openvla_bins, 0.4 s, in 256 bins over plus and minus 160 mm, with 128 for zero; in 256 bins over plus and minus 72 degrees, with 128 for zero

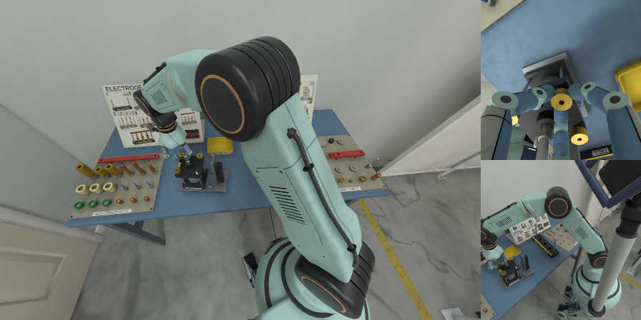R -235 -19 643, 0 58 81, 80 -49 35, 19, tips 0 -17 146, 16 9 146, -15 9 147. Base. Head -24 54. Camera 1520, 0 -58 -81

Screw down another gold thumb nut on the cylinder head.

128 128 128 128 128 128 42 128 117 132 141 134 134 115 136 135 128 128 128 128 128
